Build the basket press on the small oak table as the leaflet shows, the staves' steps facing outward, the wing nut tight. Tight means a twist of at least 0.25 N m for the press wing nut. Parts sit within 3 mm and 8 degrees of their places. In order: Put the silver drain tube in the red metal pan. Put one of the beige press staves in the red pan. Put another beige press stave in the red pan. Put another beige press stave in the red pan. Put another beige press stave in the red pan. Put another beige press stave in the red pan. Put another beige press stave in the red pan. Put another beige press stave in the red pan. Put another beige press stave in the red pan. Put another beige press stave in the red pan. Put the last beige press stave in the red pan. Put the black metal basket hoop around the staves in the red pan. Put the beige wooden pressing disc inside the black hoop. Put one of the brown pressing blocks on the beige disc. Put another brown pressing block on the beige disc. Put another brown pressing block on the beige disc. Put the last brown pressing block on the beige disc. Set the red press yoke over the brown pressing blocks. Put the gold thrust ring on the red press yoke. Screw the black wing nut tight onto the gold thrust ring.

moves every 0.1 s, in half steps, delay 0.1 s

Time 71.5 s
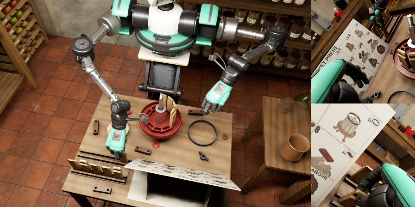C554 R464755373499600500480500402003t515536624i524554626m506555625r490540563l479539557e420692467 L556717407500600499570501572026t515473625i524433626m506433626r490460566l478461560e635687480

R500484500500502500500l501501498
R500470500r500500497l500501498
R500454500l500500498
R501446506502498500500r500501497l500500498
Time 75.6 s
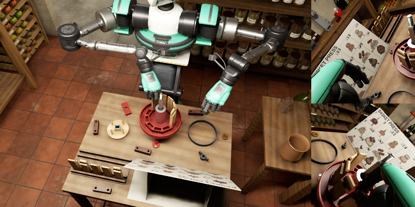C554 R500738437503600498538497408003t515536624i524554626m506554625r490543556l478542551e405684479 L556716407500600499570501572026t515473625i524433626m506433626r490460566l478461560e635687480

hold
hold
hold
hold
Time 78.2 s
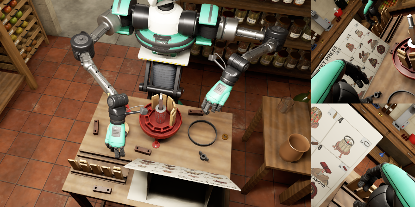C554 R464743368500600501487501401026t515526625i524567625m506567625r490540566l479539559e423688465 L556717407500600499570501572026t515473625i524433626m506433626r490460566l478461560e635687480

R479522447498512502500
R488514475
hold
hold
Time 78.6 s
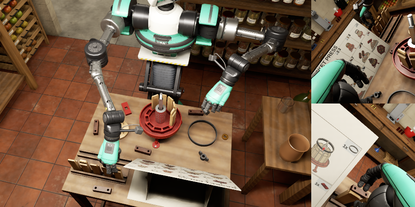C554 R459747355500600502479501402026t515526625i524567625m506567625r490540566l479539560e436692460 L556717406500600499570501572026t515473625i524433626m506433626r490460566l478461560e635687480

hold
R502516498t500504499i500498500m500498500
R503530496t500507499i500495500m500496500
R505536497t500506500
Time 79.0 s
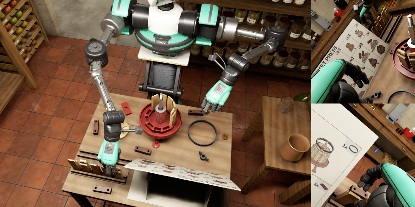C554 R459748355499600501478500402025t515526625i524567625m506567625r490540566l479539560e436692459 L556717407500600499570501572026t515473625i524433626m506433626r490460566l478461560e635687480

R502528498498498500500i500495500m500496500
R500518500t500503500i500495500m500496500
R500506500t500504500i500495500m500496500
Rt500505500i500495500m500496500
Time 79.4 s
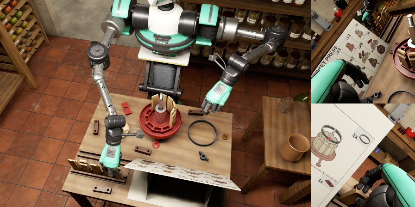C554 R460755355499600500479500402014t515532625i524561625m506562625r490540566l479539560e437696459 L556717407500600499570501572026t515473625i524433626m506433626r490460566l478461560e635687480

Rt500504500i500495500m500496500
Rt500505500i500495500m500496500
Rt500500499i500499500m500495500
Rt500503499i499498499m500499500
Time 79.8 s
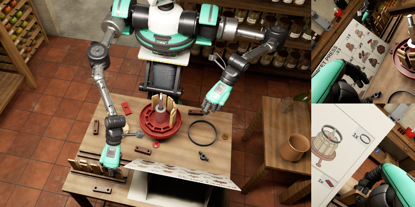C554 R460755355499600500479500402006t515536625i524556626m506557625r490540566l479539560e438696459 L556717407499600499570501572026t515473625i524433626m506433626r490460566l478461560e635687480

Rt501509497i499495498m500498498r500500499l500500499
Rt501516495i498493497m500496497r500500497l501500497
Rt502517494i498492497m499494497
R500496502r500500497l501501497
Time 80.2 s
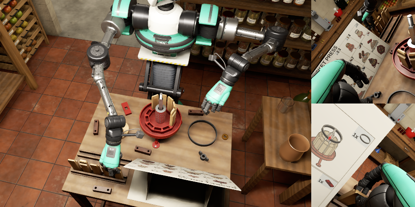C554 R460755355499600500479500402004t515537624i524555625m507557625r490540565l479539558e438696459 L556717407500600499570501572026t515473625i524433626m506433626r490460566l478461560e635687480

R500486502t502515495r500500497l501501497
R498470502502500500500
R498456502r500500497l500500498
R503446507r500500497l500500498
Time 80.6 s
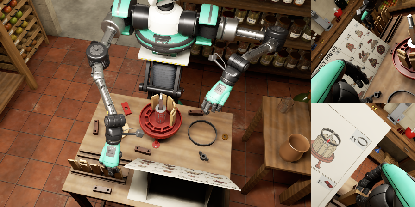C554 R460752355499600500479500402003t515538624i524555625m506556625r490540561l479540555e437694459 L556717407500600499570501572026t515473625i524433626m506433626r490460566l478461560e635687480

R515444531500492500500
R527448562500482500500e425462531
R541454589500474500500r500501498l500501499
R555456599502472500500
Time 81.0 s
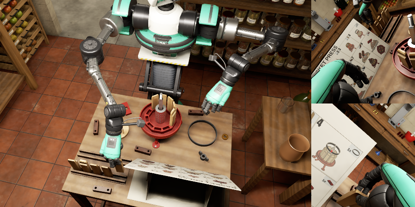C554 R463741361499600500485500401003t515538624i524555625m506556625r491540558l479540553e429689462 L556717406499600499570501572026t515473625i524433626m506433626r490460566l478461560e635687480

R572462598502470498500
R584466588502468498500r499501499l500501499
R595472582502468500500e488482510
R600474577504470501500e507480497
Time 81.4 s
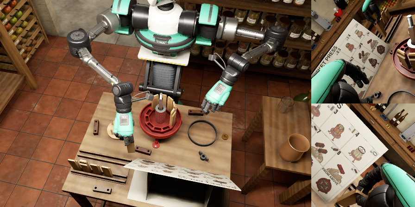C554 R476733380499600500506500400003t515538624i524555625m506556625r490541557l479541552e417684469 L556717407499600499570501572026t515473625i524433626m506433626r490460566l478461560e635687480

R602480576504472499500r500502499e514486492
R602484574502472498500e518492489
R601492573500474500500e525490486
R591500567502476500500
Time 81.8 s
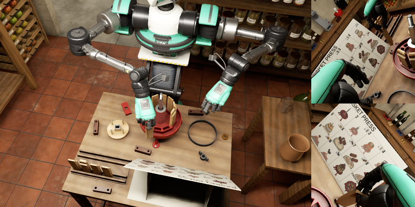C554 R497729396499600500526501404003t515538624i524555625m506556625r490543556l478542551e419681468 L556717407499600499570501572026t515473625i524433626m506433626r490460566l478461560e635687480

R570508551502482498500
R545512533502488498500
R519508516500494500500
hold
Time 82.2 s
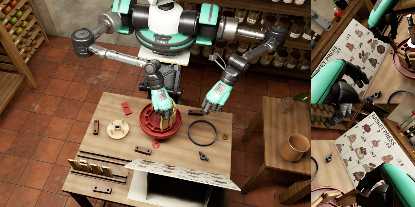C554 R511730407499600501539501408003t515538624i524555625m506556625r490543556l478542551e424681465 L556717407499600499570501572026t515473625i524433626m506433626r490460566l478461560e635687480

hold
R498500500500500498500
R500500500
hold
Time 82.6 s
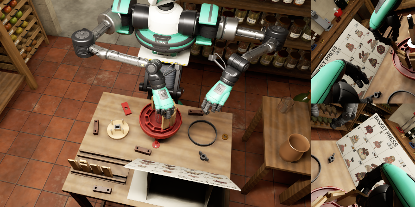C554 R512730408499600501540501408003t515538624i524555625m506556625r490543556l478542551e424681465 L556717407500600499570501572026t515473625i524433626m506433626r490460566l478461560e635687480

hold
R502500502498502500500
R503504505496504497500
R503506505496506497500
